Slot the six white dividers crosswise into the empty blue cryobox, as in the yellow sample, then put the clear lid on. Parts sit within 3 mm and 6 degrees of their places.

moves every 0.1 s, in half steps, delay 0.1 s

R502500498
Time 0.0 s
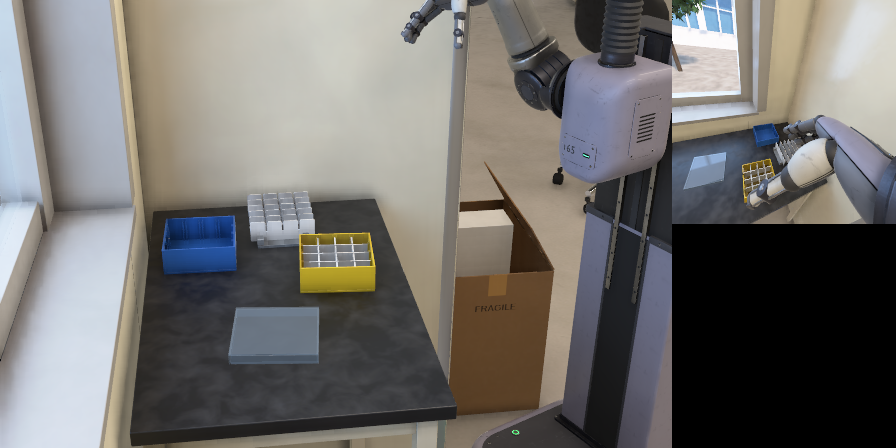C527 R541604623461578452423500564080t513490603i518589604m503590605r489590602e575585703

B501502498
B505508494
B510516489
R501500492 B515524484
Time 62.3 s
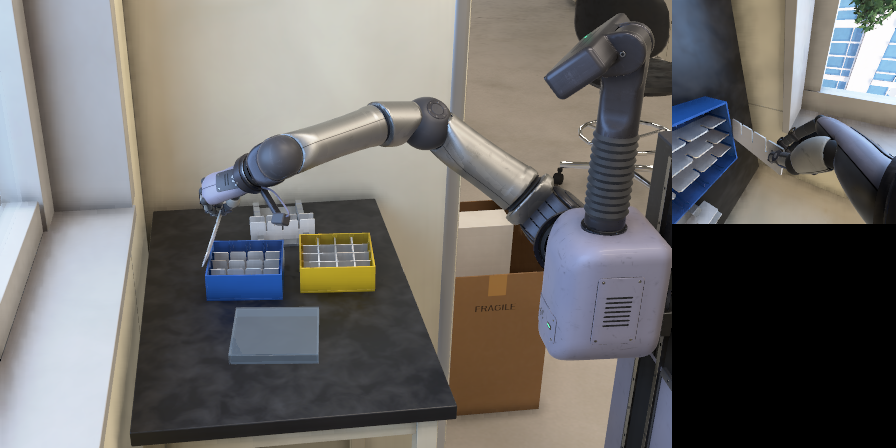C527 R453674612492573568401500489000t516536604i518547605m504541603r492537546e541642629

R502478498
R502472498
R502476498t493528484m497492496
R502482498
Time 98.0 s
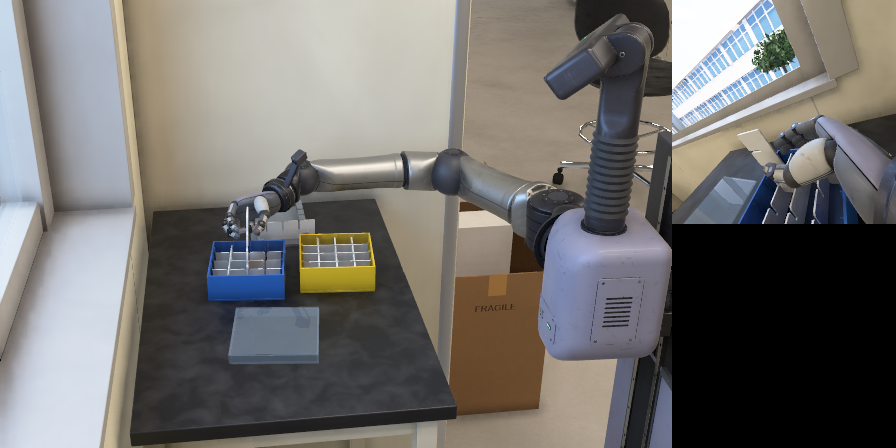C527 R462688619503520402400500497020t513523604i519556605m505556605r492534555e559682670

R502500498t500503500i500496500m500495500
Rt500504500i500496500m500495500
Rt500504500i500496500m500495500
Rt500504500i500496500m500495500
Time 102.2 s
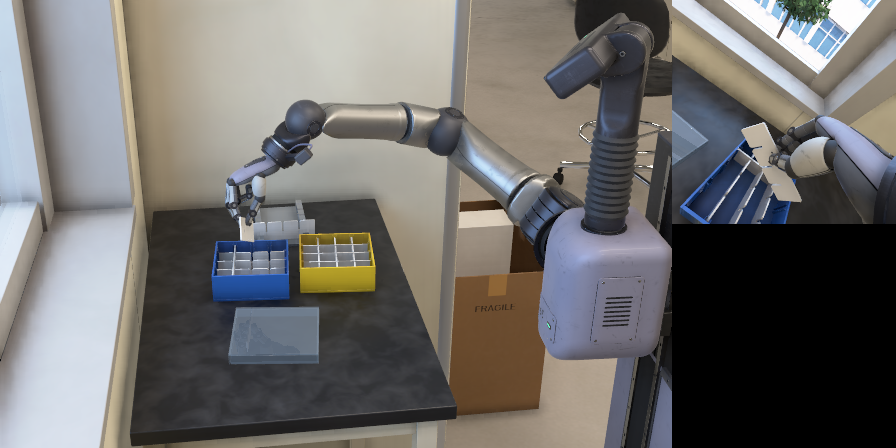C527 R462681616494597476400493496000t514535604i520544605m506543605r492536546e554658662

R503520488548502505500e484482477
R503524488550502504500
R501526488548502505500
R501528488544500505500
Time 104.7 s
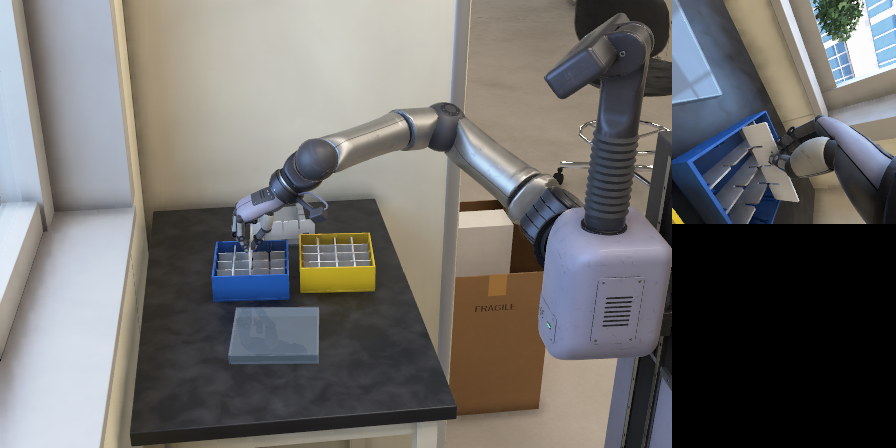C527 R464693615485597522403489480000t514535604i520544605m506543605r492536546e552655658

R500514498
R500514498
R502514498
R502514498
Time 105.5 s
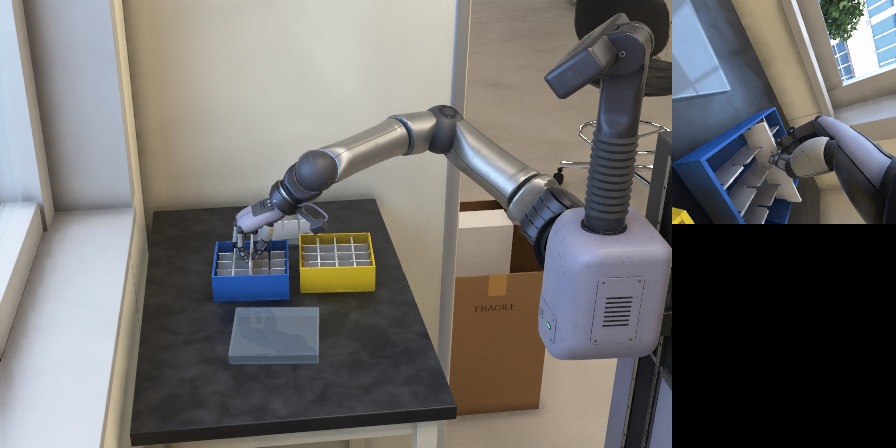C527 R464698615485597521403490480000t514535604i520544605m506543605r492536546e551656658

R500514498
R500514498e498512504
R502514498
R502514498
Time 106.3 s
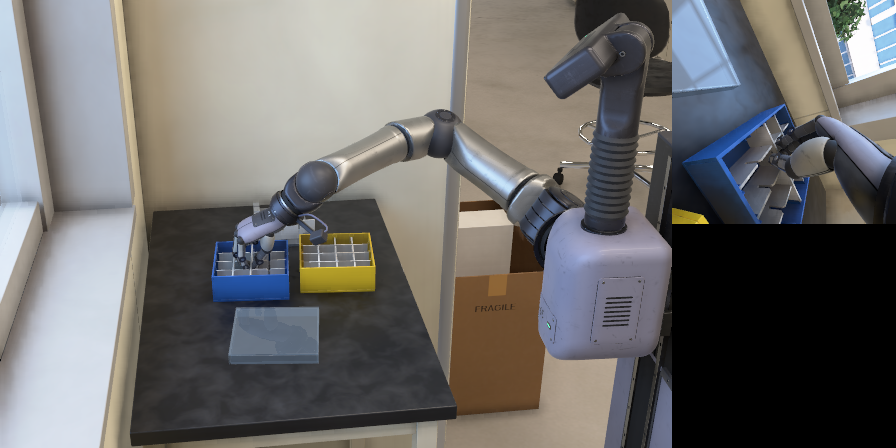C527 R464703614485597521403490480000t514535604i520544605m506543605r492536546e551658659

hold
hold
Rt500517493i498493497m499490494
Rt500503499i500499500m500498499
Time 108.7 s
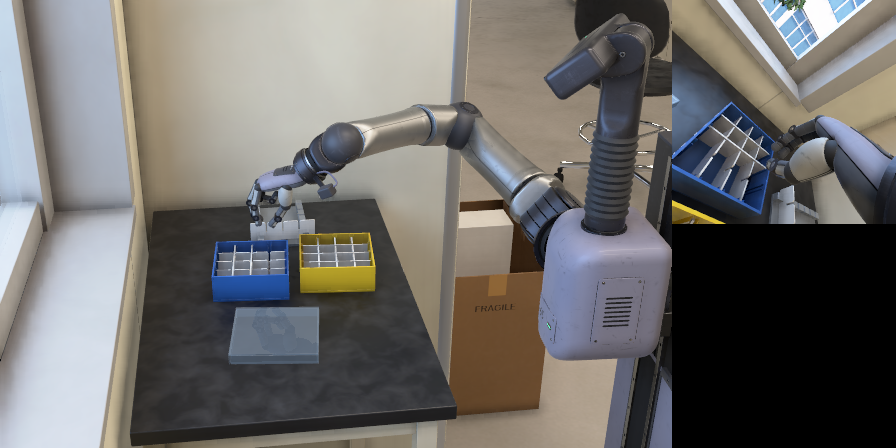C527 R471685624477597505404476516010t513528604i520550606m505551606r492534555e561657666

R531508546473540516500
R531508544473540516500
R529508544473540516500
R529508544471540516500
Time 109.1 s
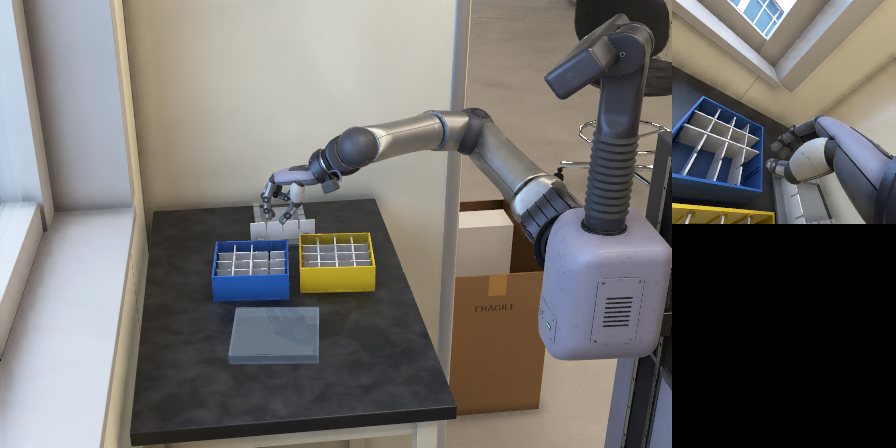C527 R476686631468595497413472540010t513528604i520550606m505551606r492534555e567662672

R531508544471540516500
R531508544471540516500
R531508544473540516500
R529508544473540516500
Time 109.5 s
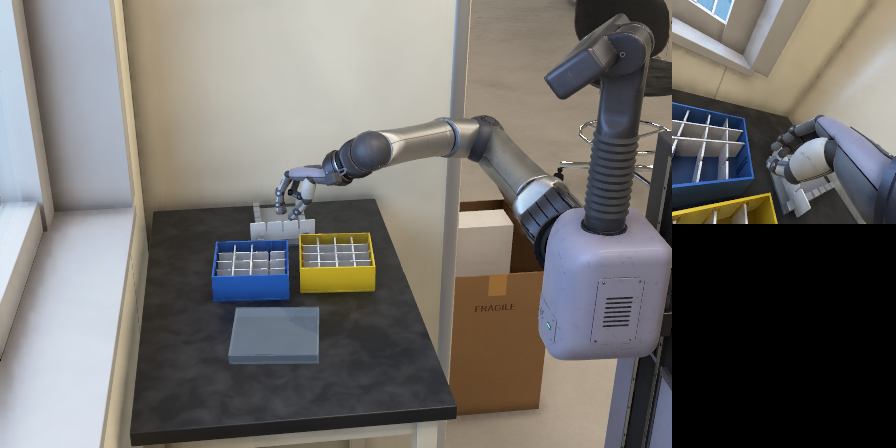C527 R480688638458590490426473562010t513528604i520550606m505551606r492534555e573667676

R529508542473540516500
R531508542473540516500
R531508544473540516500
R531508544473540518500
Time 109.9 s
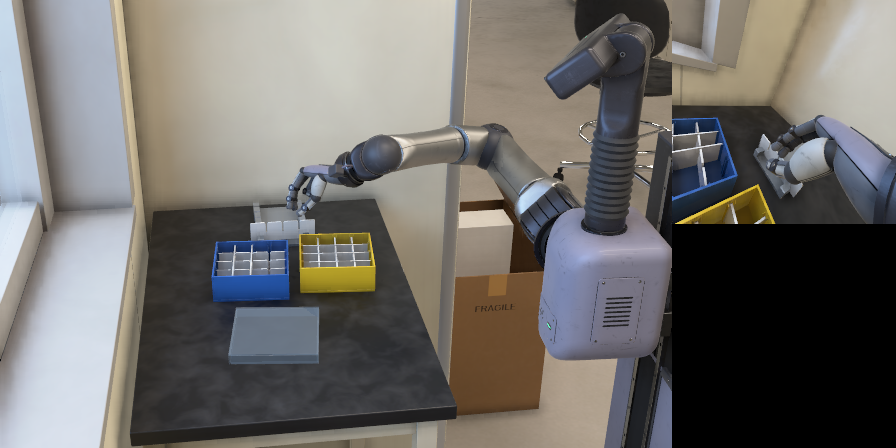C527 R484689645448584487444478580010t513528604i520550606m505551606r492534555e578672678

R529510544473540516500
R529516542473540516500
R529524540473540516500
R529534540473538516500
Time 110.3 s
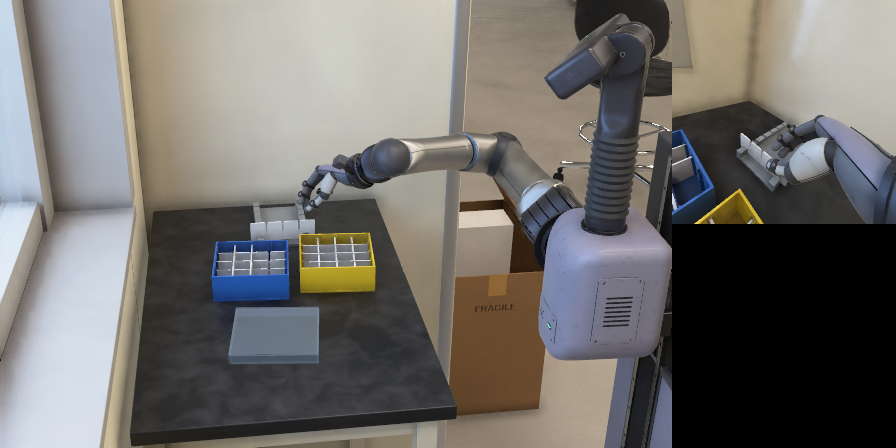C527 R489691652438577487464487593010t513528604i520550606m505551606r492534555e583677680

R527538536475536514500
R522534531481530511500
R516526521487522509500
hold
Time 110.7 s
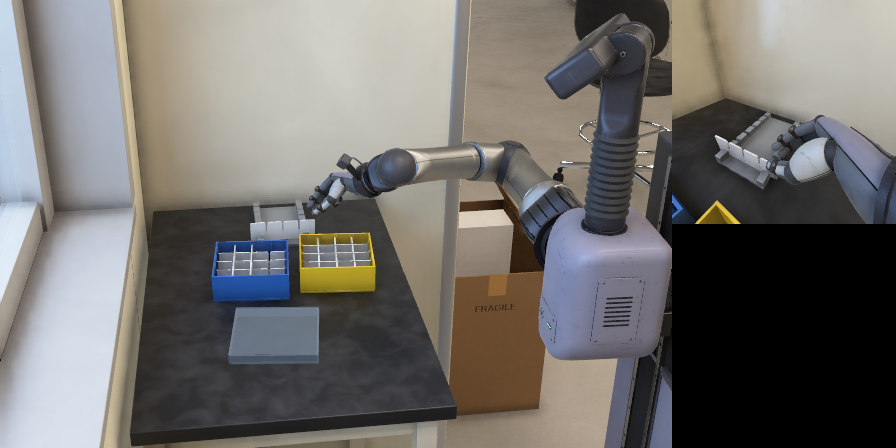C527 R492696658430571489483498599010t513528604i520550606m505551606r492534555e588682680

hold
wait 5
R498500498
hold
hold
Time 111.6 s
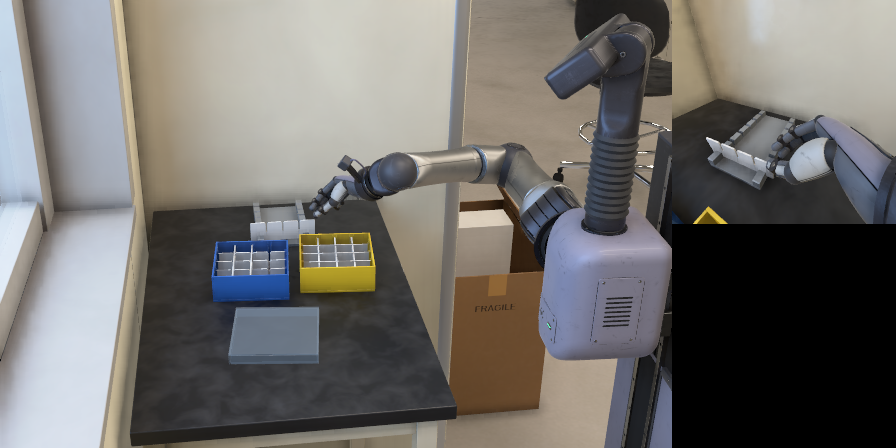C527 R493697659429569491487500599010t513528604i520550606m505551606r492534555e589684681

hold
R496510494
R491520491
R485528491
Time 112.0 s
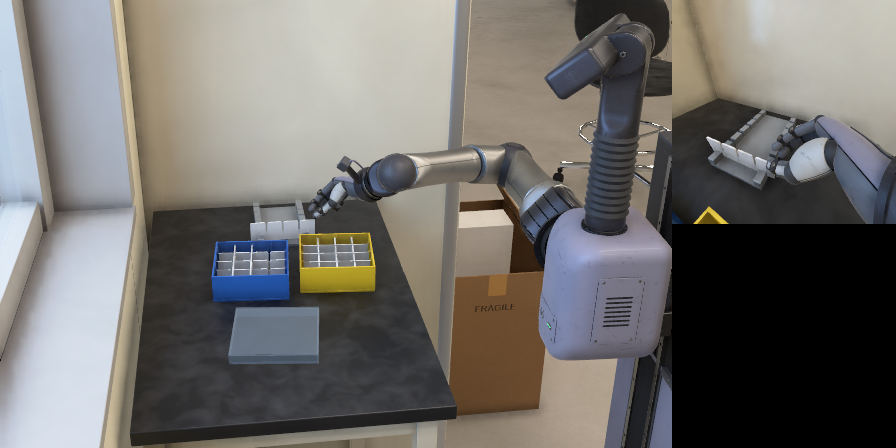C527 R493698659429569491487500599010t513528604i520550606m505551606r492534555e589683680

R483528493
R486526495
R488522495
R492514497
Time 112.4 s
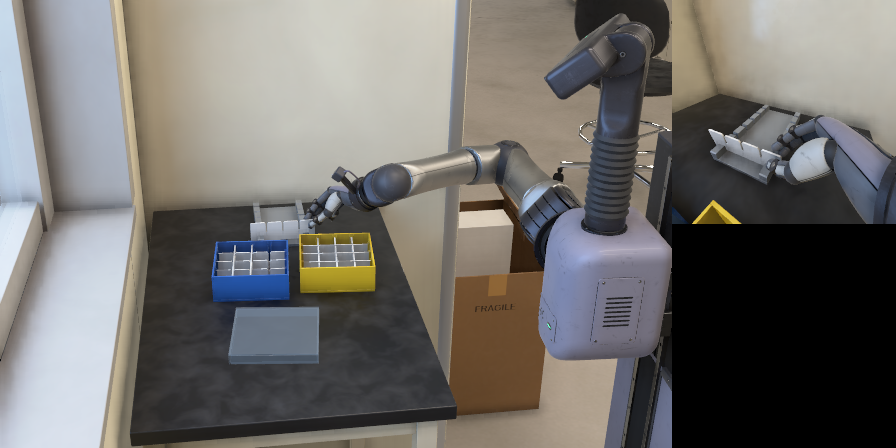C527 R490703658429569491487500599010t513528604i520550606m505551606r492534555e587682680

hold
R498502498
Rt500503501i500495500m500495500
Rt500504501i500494500
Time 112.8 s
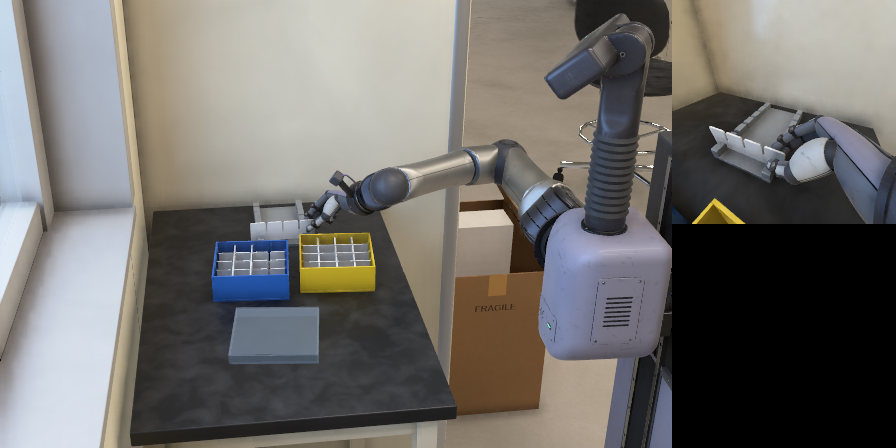C527 R489704658429569491487500599010t513528604i520550606m505551606r492534555e586682680

Rt500505500i500494500m500494500
Rt500507499i500495499m500494499
Rt500505499m500498499
Rt501515494i498492496m500494496r500500499
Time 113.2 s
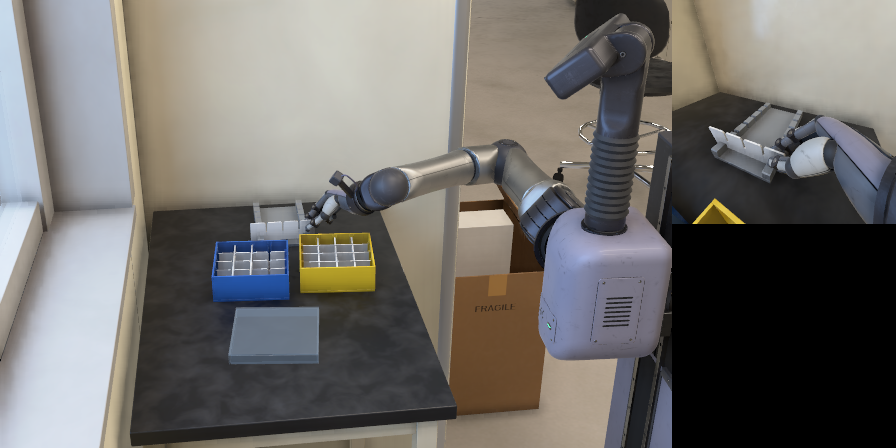C527 R489704658429569491487500599000t513532605i520544606m505545606r492534555e586682680

Rt503525488i497488494m499489493r500500497
Rt504530484i496486493m499487492
Rt504528484
Rt504529484i495486493m499487492r500500498
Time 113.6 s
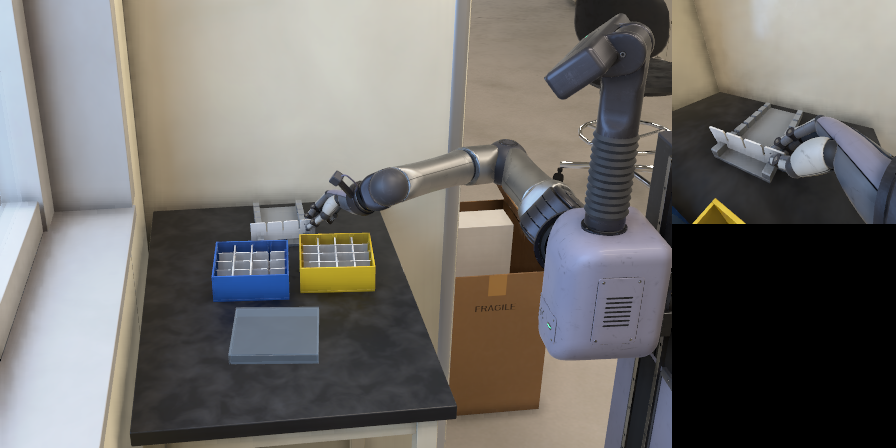C527 R489704658429569491487500599000t512534604i521543605m504544605r492534552e586682680

Ri495485493r500500498
R500496498t505528485r500500498
R500480498
R500458498i496484492r500501498
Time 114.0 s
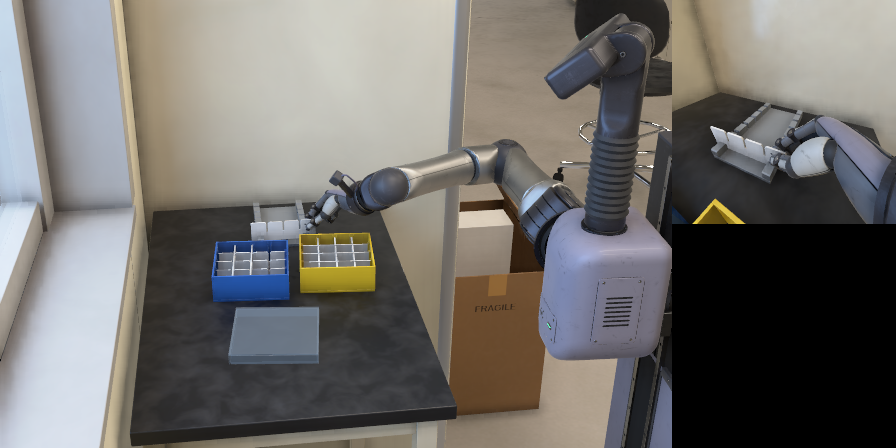C527 R489704658428569491487500599000t512535604i520544605m504544604r492534550e586682680

R500430496
R500408494502498498500
R495406486509492491500m500487493r500501498
R490414477517484485500
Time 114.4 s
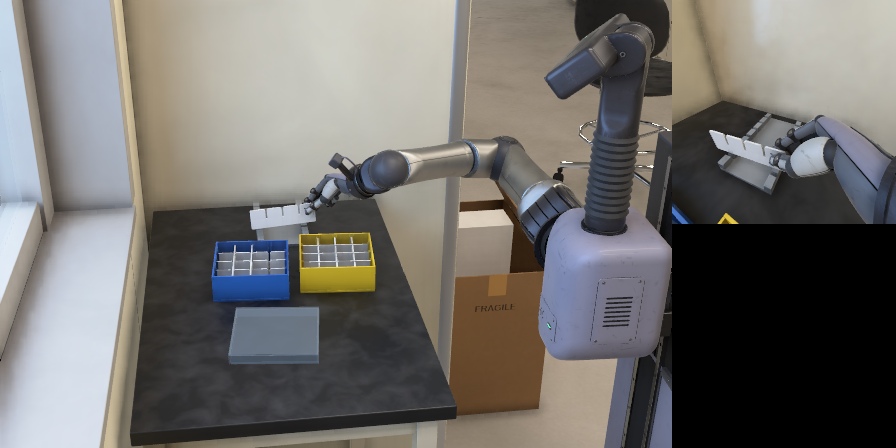C527 R489693658429570491486499599000t512535604i520543605m504544604r492535549e585680680

R488436467525478480500
R485452461531474478500
R485464459532472476500
R483470459532472476500
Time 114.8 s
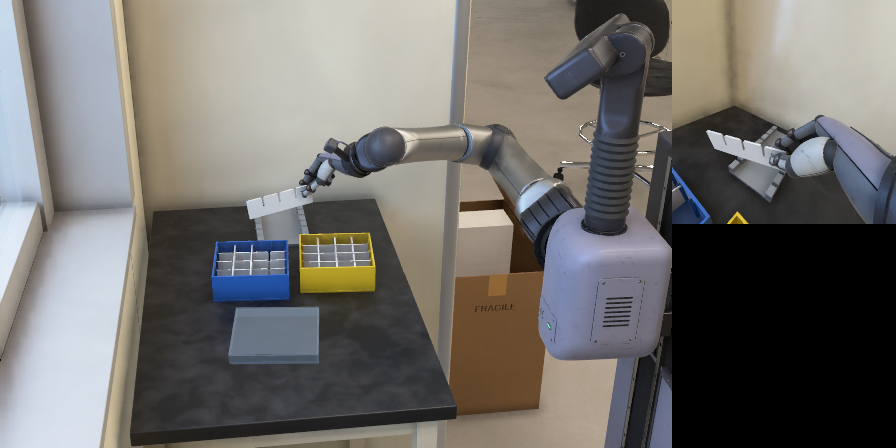C527 R487684653438578493474489596000t512535604i520543605m505544605r492535547e580673678

R483470459532472476500
R483472459532472476500
R485472457532472476500e462466479
R485472457532470474500
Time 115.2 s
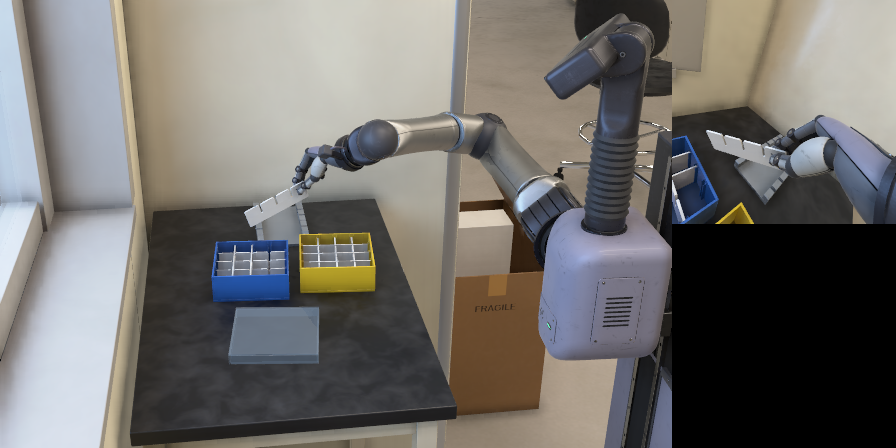C527 R485680647450586499458477588000t512535604i520543605m505544605r492535547e574666676

R483474457532470474500
R483474457532470474500
R483474457534472476500
R485474457534472476500
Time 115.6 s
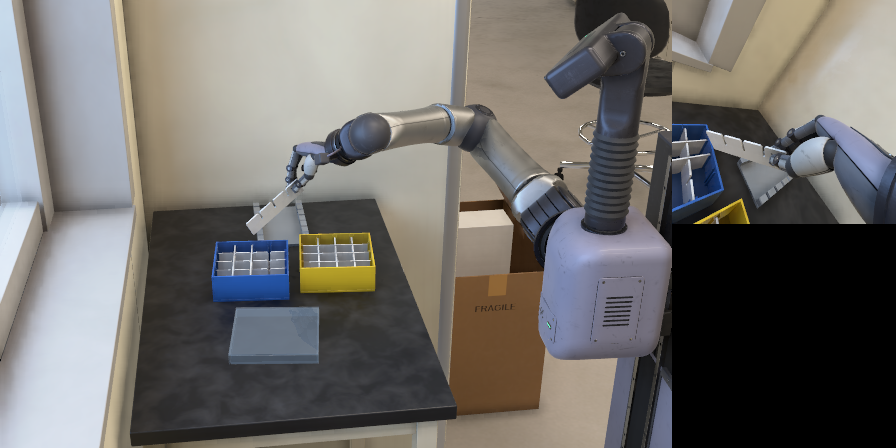C527 R483676641462592508441470575000t512535604i520543605m505544605r492535547e568660672

R485474457532472476500
R485474457532472476500
R485476457532470476500
R485478457532470476500
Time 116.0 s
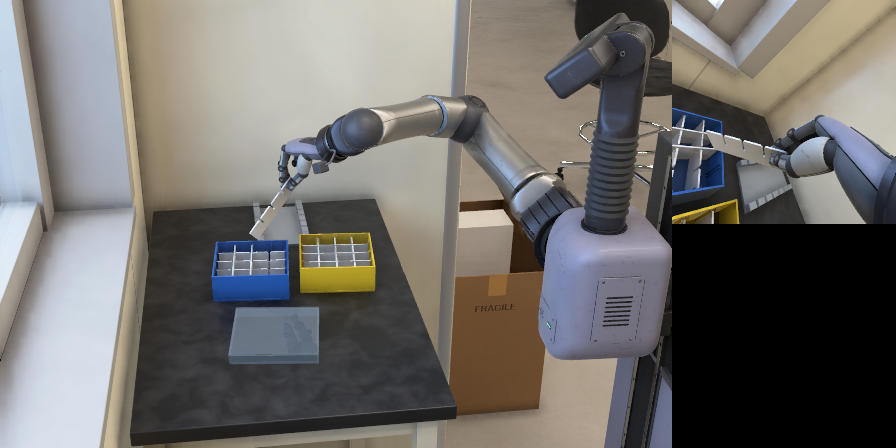C527 R481672635473594520426466559000t512535604i520543605m505544605r492535547e563654667

R485480457532470476500
R485484455532472476500
R485486455532472476500
R485488455532472476500
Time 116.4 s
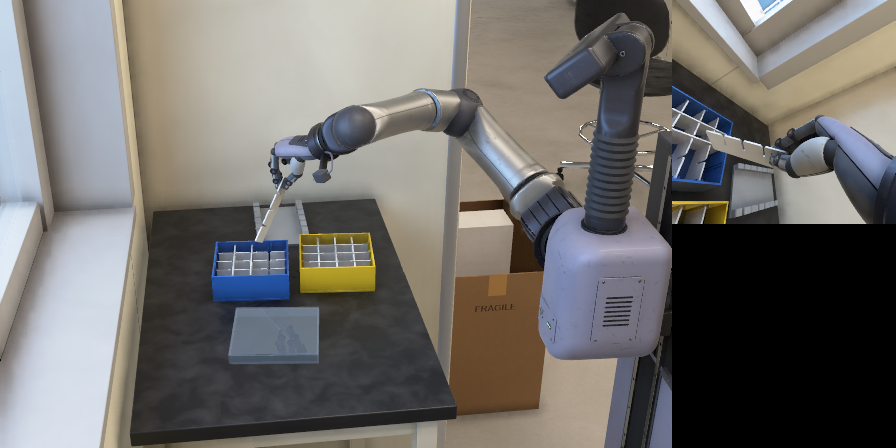C527 R478670629481593533414468540000t512535604i520543605m505544605r492535547e559649661

R487490457532472474500
R487490457532472474500
R487492457532470476500
R485496457532470476500
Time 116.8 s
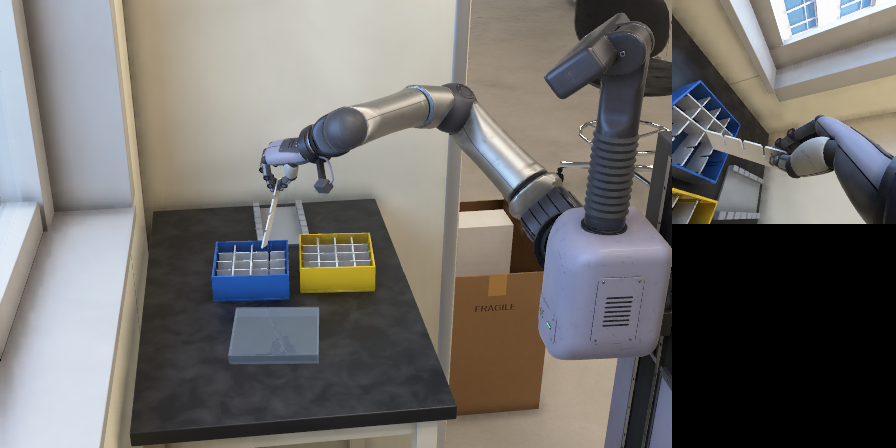C527 R476668623488588546405476521000t512535604i520543605m505544605r492535547e555644654

R487502457532470476500e473490460
R487508457532472476500
R487514459532472476500
R489514461531474478500
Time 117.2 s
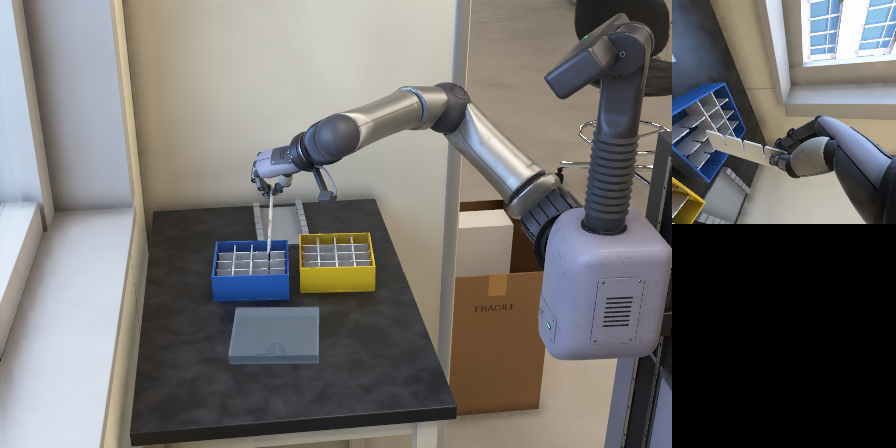C527 R474668617491580560401487502000t512535604i520543605m505544605r492535547e551642648

R492514469525480482500
R494510476517484487500
R497504484
R499502490506494496500
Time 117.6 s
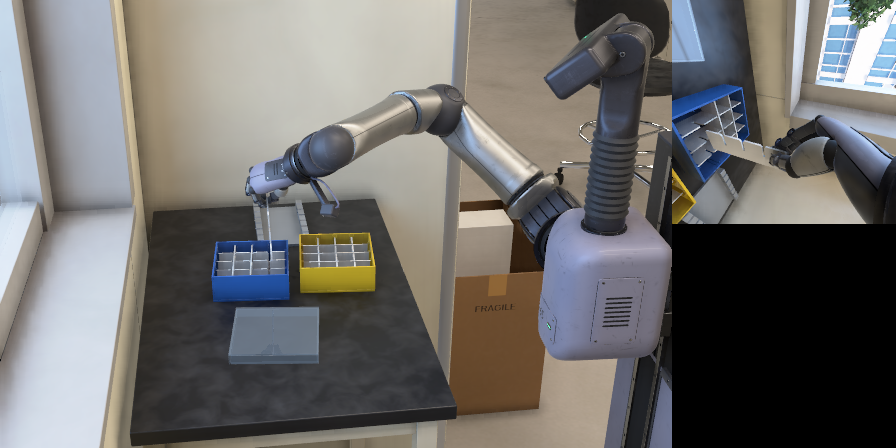C527 R472670613491573568400496491000t512535604i520543605m505544605r492535547e548641643

hold
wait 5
R504496498
hold
hold
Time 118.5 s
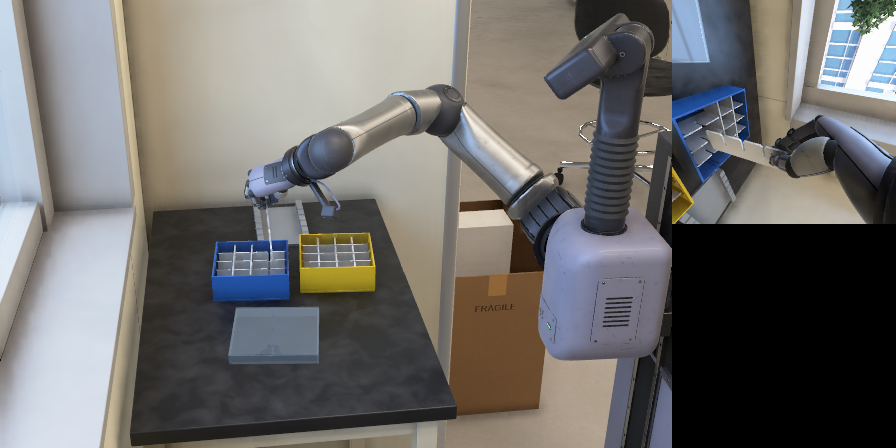C527 R472671612491571570401499488000t512535604i520543605m505544605r492535547e548641642

hold
hold
R500500500498506504500
R500500500495510508500
R500500500495512510500
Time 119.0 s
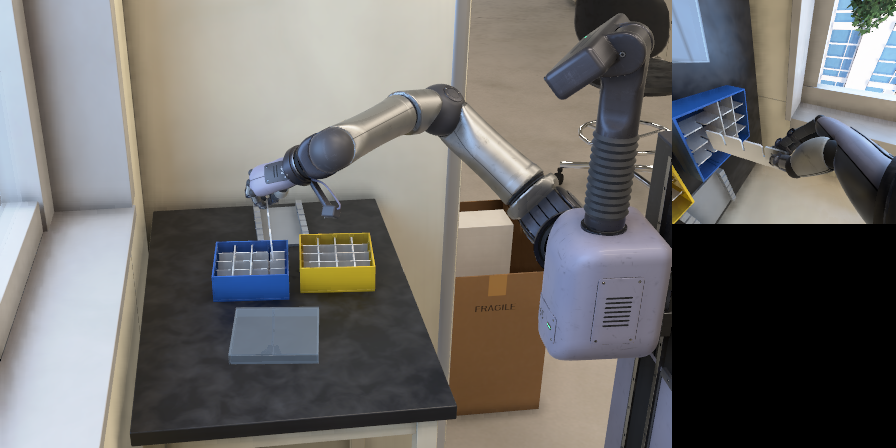C527 R472670612491571569401498489000t512535604i520543605m505544605r492535547e548641642

R500502498495510508500
R502504498496506506500
R502506498
R502512498
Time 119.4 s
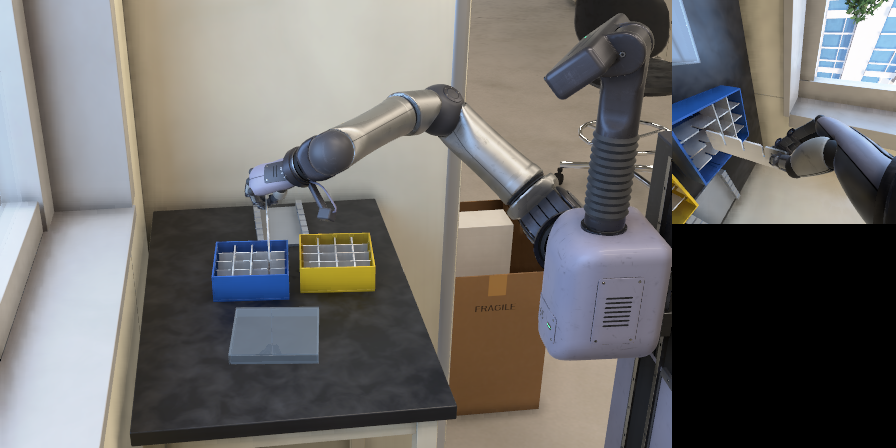C527 R472671612492573568400494494000t512535604i520543605m505544605r492535547e548641642

R502518498
R502526498
R502530498e492514507
R502530498
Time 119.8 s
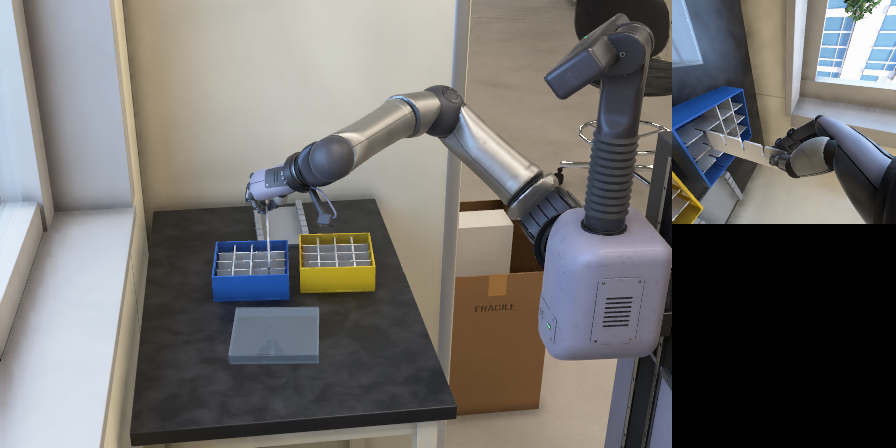C527 R472674612491573567400493495000t512535604i520543605m505544605r492535547e548641642

R502528498
R500518498
hold
R502504498
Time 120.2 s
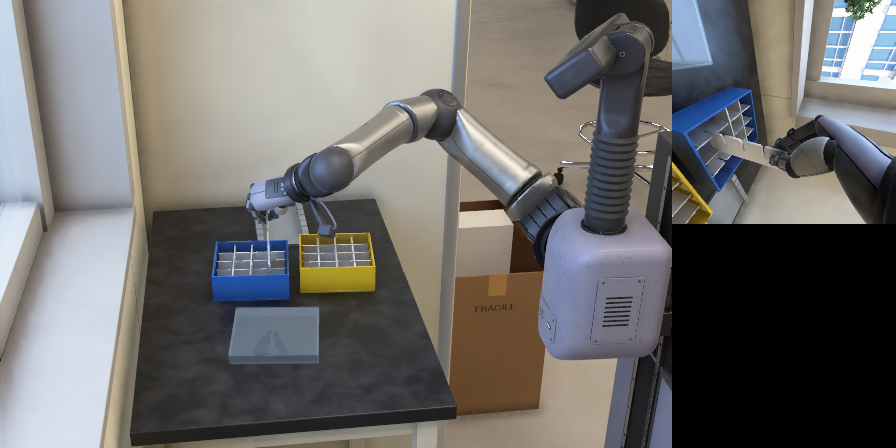C527 R472678612491573567400493495000t512535604i520543605m505544605r492535547e547643643

hold
hold
hold
Rt504522490i497487494m499490495r500501500
Rt501508497i499496498m500497498r500501500
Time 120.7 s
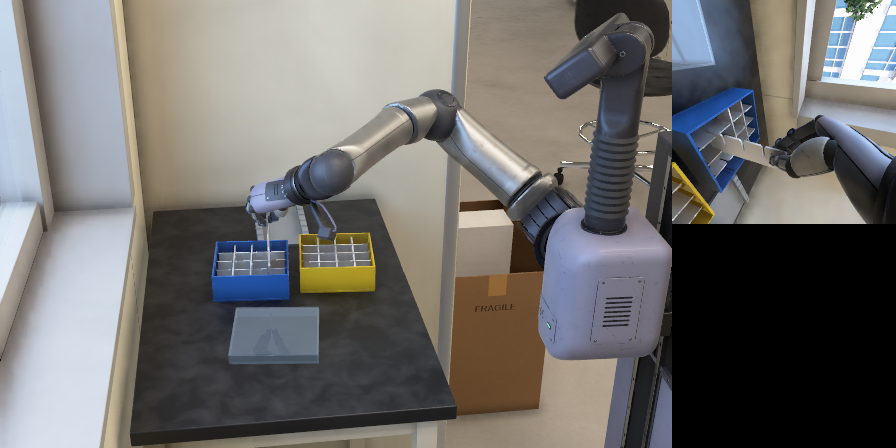C527 R472679612491573567400493495000t512535604i520543605m505544605r492535547e546643643

Rt500499500i500501500m500501500r500499500
Rt500498500i500502500m501502500r500499500
Rt500497500i500503500m500503500
Rt500496500i500504500m500504500
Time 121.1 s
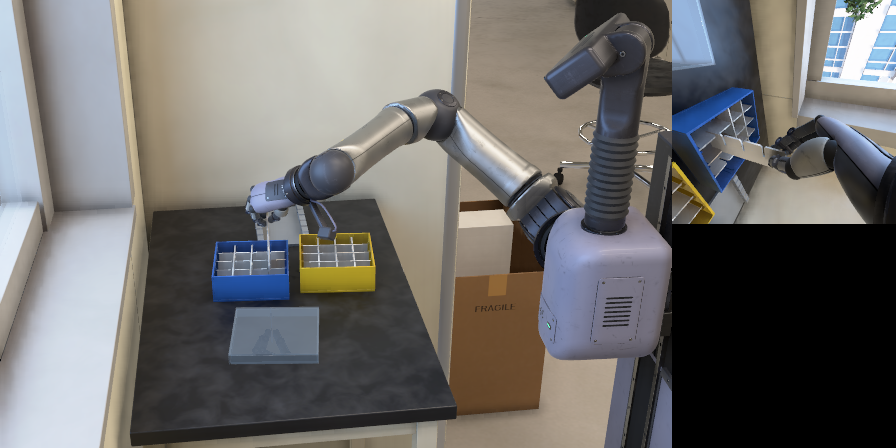C527 R472679612491573567400493495001t512532604i520545606m505546605r492535547e546643643

Rt500488500i500513500m500512500r500499504
hold
Rr500499505
Ri500503500r500500505
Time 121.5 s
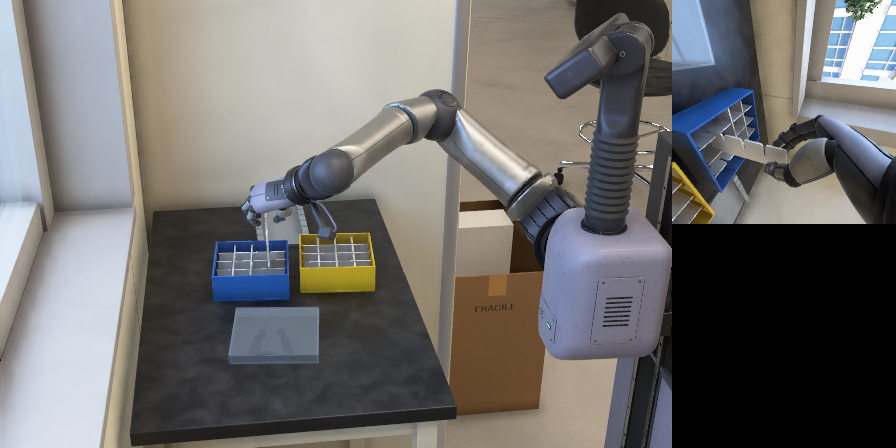C527 R472679612491573567400493495022t512522604i520557605m505557605r492534550e546643643

Rr500500504
Rr500500503
R502498498498500500500
R502498500492500499500
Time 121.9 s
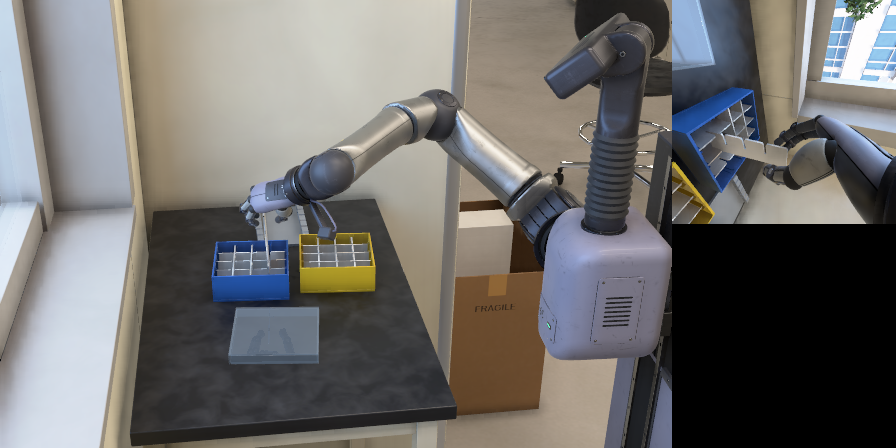C527 R472679612491573567400493495026t512520604i520558605m505559605r492534555e546643643

R500496500482500497500
R500496502470500496500
R500496504460500495500
R500496506453498493500
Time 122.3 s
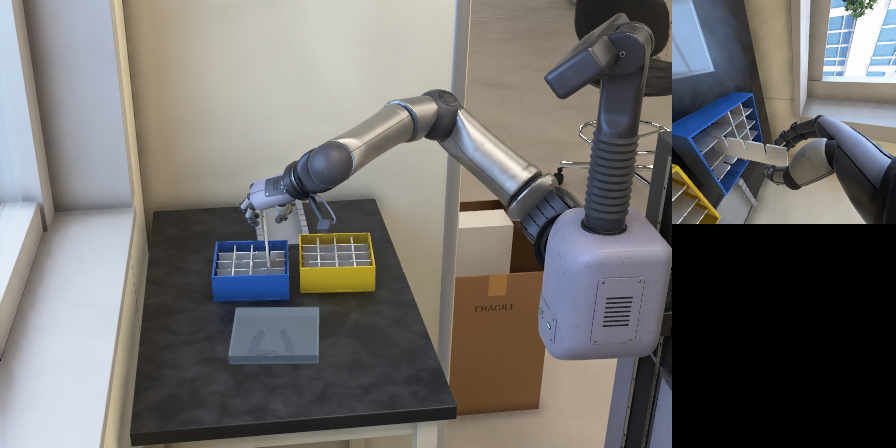C527 R472679612492580559400494496026t512520604i520558605m505559605r492534555e547644645

R501496508449498494500
R501494508449498494500e517530545
R501496508447498494500
R501496508447498494500
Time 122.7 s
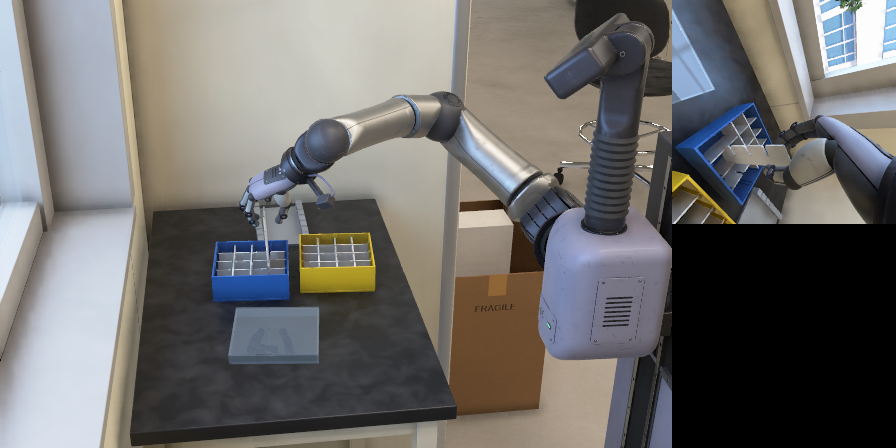C527 R472679613495593536400496496026t512520604i520558605m505559605r492534555e550647651

R501498508447498494500
R501496508447498494500
R501498510447498494500
R501500512448498496500
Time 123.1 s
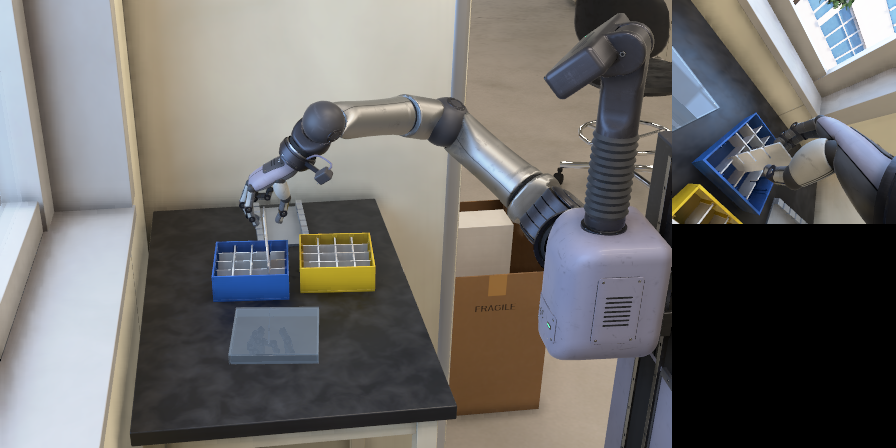C527 R472679614499600508400499496026t512520604i520558605m505559605r492534555e553652657

R501500514448500498500
R501500516448500498500
R501502516448500498500
R499502516448500498500
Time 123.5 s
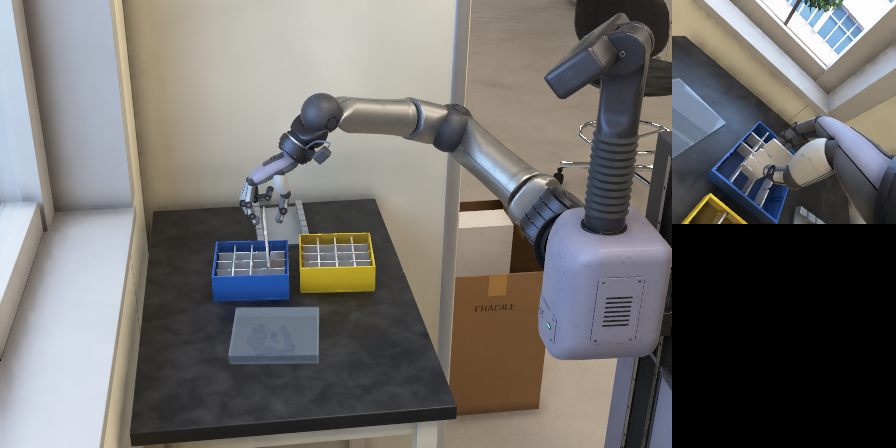C527 R472679615501598480400500495026t512520604i520558605m505559605r492534555e556657663

R499504516448500498500
R499504516448500498500
R501504516448500498500
R501504514448500498500
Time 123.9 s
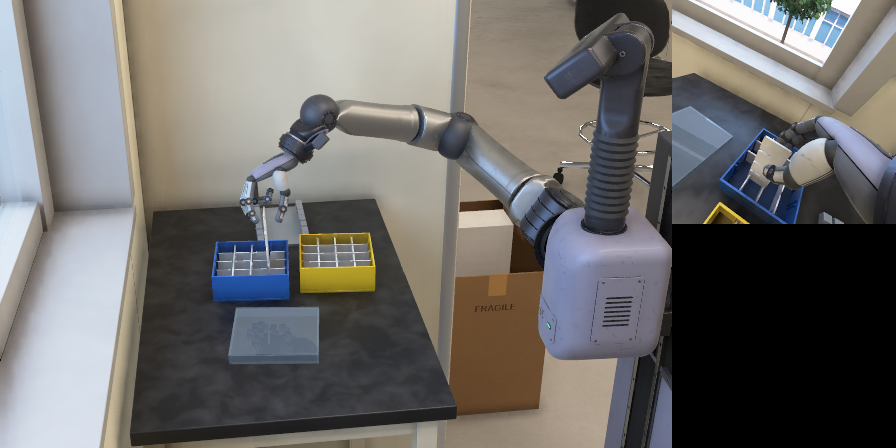C527 R472680617502588453400500495026t512520604i520558605m505559605r492534555e560663668

R501506514448500498500e522546523
R501510514448500498500
R501516512448502498500
R501520508448502498500
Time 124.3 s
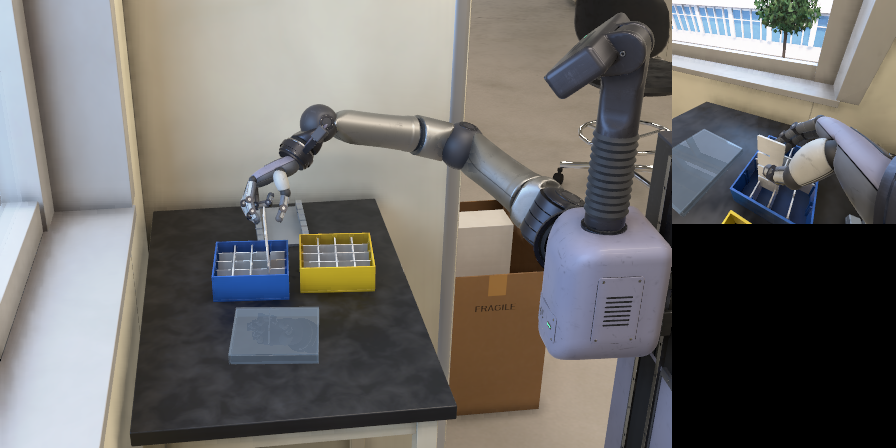C527 R472681618504571430400500495026t512520604i520558605m505559605r492534555e563669671

R500524506448500498500
R500526506448500498500
R500528506448500498500
R500526506450502498500
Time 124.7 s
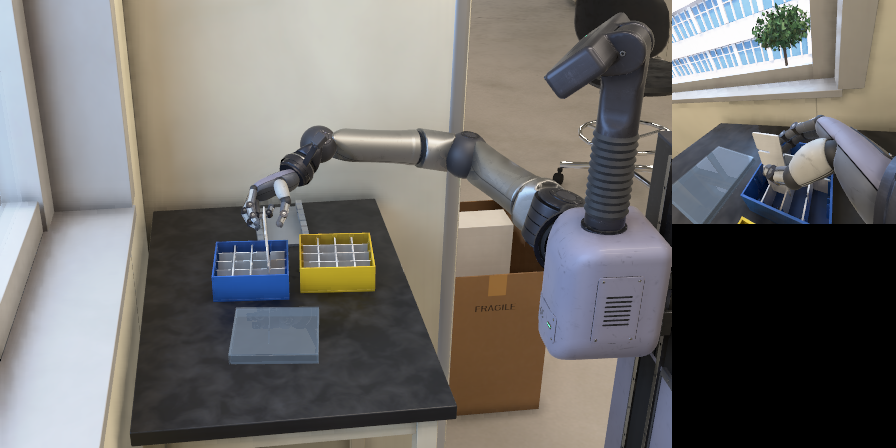C527 R472684619505549413400500495026t512520604i520558605m505559605r492534555e565675673

R500526504454502499500
R500520502462502499500
R500514502472500500500
R500506502482500499500
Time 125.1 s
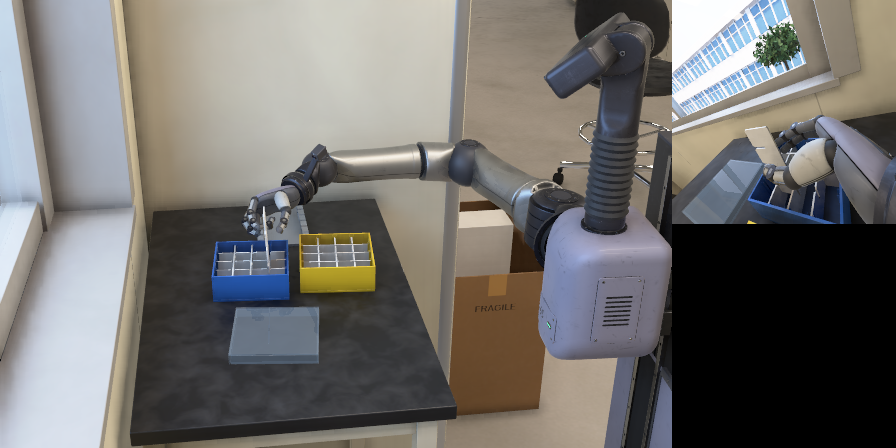C527 R472687619504526404400500495026t512520604i520558605m505559605r492534555e567679674

R500502500
hold
hold
hold
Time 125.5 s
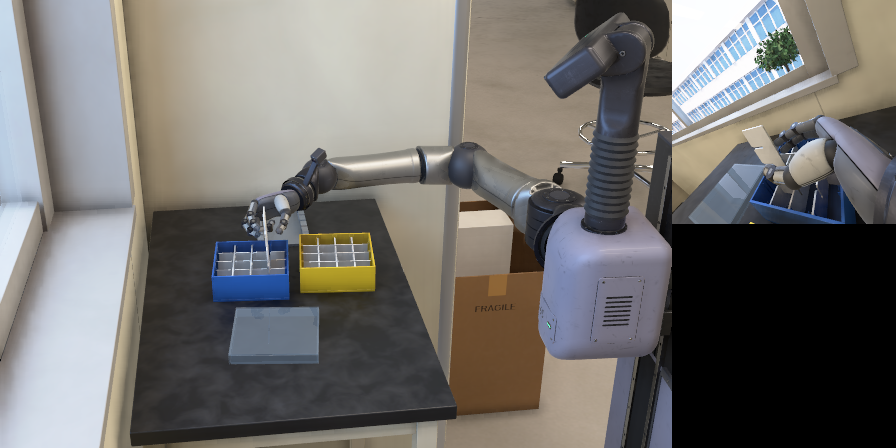C527 R472687620505521402400500495026t512520604i520558605m505559605r492534555e567681674

hold
R500500496
R500502494502498500500t500504500i500495500m500496500
Rt500505500i500494500m500495500
R500500494i500494500m500495500
Rt500504500i500494500m500495500
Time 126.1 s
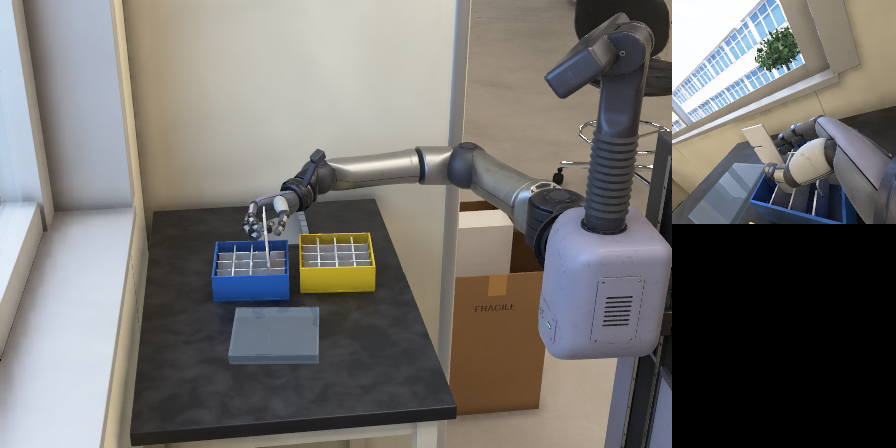C527 R472688619505521402400500495018t512523604i520554606m505555605r492534555e566681674

Rt500504500i500494500m500495500
Rt500504500i500494500m500495500
Rt500504500i500494500m500495500
Rt500504500i500494499m500495500
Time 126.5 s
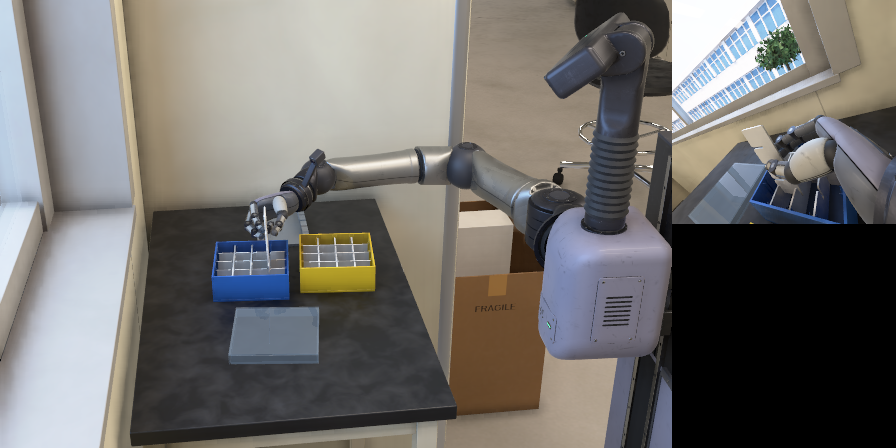C527 R472688619505521402400500494008t512528604i520547606m505549605r492534555e566681674

Rt500504500m500495500
Rt500504500m500495500
Rt501504499i499498499m500498499
Rt502515494i498492497m499494496r500500498
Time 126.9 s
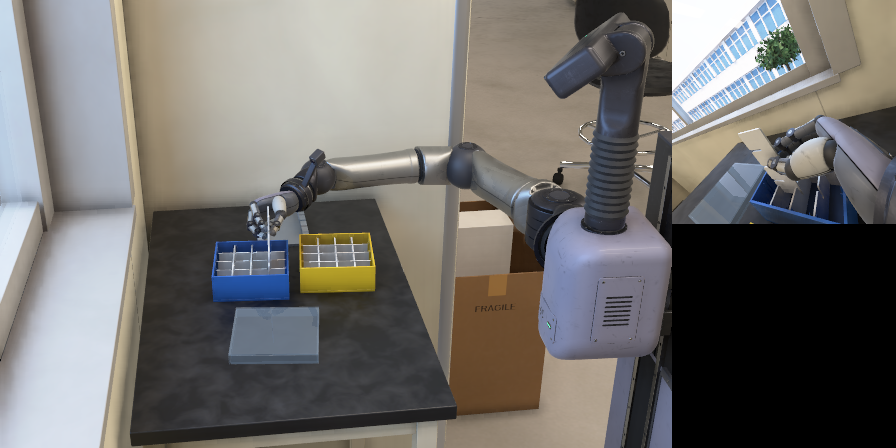C527 R472688619505521402400500494000t512531605i520543605m505544606r492534555e566681674

Rt503525487i496487494m499489492
Rt504528485i496485493m499488492r500500497
Ri495485493m500488493
Rr500500498
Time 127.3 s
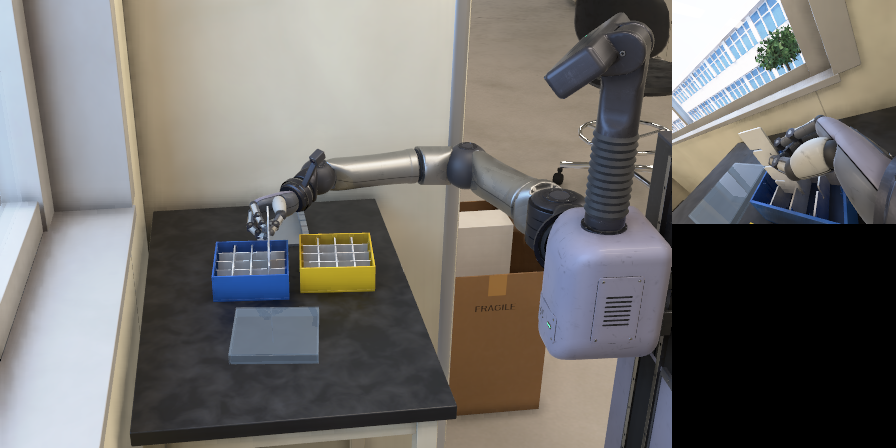C527 R472688619505521402400500494000t512533604i520542605m504543604r492534553e566681674

Rt504526486r500500498
Ri497484492r500500498
hold
Rr500500498
hold
R500500500
Rt504526486r500501498
hold
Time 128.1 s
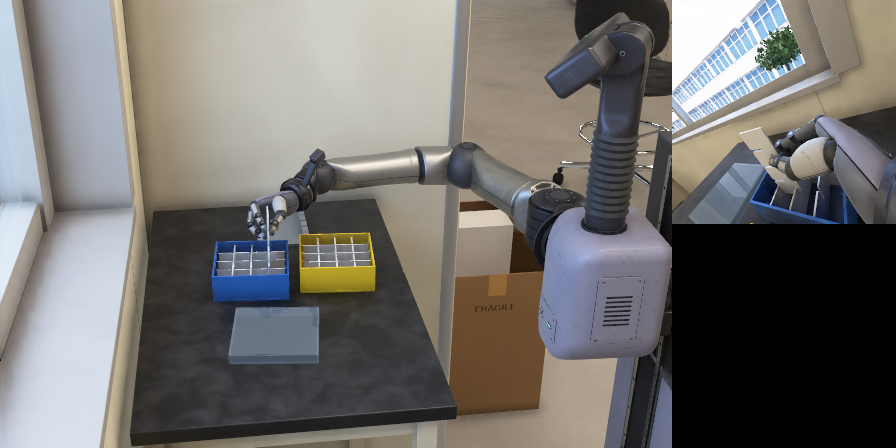C527 R472688619505521402400500495000t512533603i519542605m504543604r492534549e566681674

R502500498
hold
Rt503526487r500501499
R500490498
R500474498
R500456496506500502500
